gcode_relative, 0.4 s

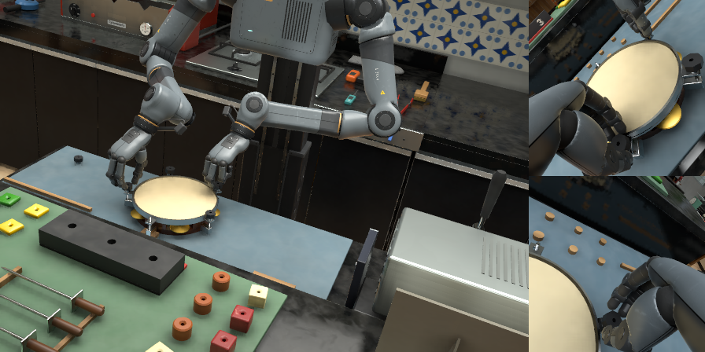R 501 -231 83, 0 1 -100, 90 -43 -1, 20, tips 16 28 123, 25 64 124, 6 65 124, -14 43 56. L 373 -40 79, 0 1 -100, -95 33 0, 22, tips 16 -27 124, 25 -65 125, 6 -65 125, -13 -40 66. Base. Camera 1590 373 815, -85 -20 -48, -30 94 14

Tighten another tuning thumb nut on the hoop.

T1 G91 G1 X-1.5 Y-0.2 Z-1.1 A0.5 B0.3 C39.2 S28.8
T1 M100 (thumb) -0.3 -3.0 0.1
T1 M100 (index) 0.2 4.9 0.1
T1 M100 (middle) 0.0 4.4 -0.1
T2 G91 G1 X-2.5 Y-1.2 Z-1.3 A0.2 B0.8 C-45.2 S3.7
T2 M100 (thumb) 0.8 -11.1 -2.2
T2 M100 (index) -0.4 1.9 -1.5
T2 M100 (middle) 0.0 1.0 -1.4
T2 M100 (ring) 0.2 0.0 -2.6
